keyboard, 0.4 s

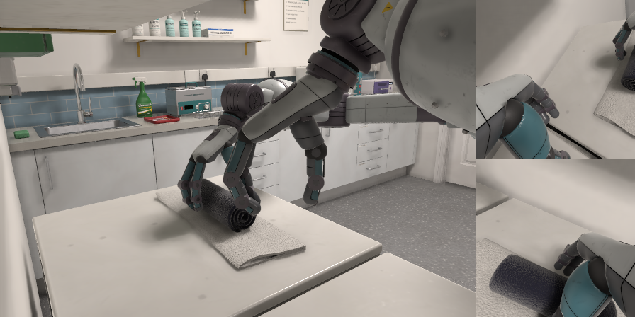R -55 294 767, 11 98 -18, -84 -1 -54, 94, tips 21 0 153, 30 115 154, 5 115 155. L 56 181 471, 7 100 0, 100 -7 -3, 60, tips 21 -18 153, 30 -98 155, 5 -98 155. Camera 1200, -1 26 97, 100 3 0

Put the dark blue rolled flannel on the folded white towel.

R> a8 r69 w14 x1
